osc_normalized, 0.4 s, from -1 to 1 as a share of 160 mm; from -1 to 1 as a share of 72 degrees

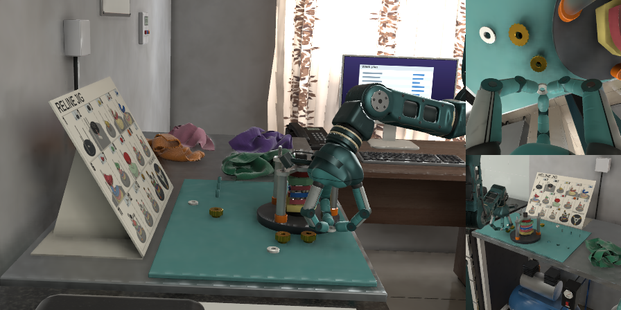R 365 136 35, 0 0 -100, -80 -61 0, 16, tips 0 -18 136, 13 8 136, -14 8 136. Base. Camera 530 1129 400, 2 -97 -23, -100 -3 3

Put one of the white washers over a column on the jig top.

[0.195, -0.141, 0.503, 0.003, 0.002, -0.064, 0.98, 0.000, 0.000, 0.000, 0.000, 0.000, 0.000, 0.000, 0.000, 0.000, 0.000, 0.000, 0.000]
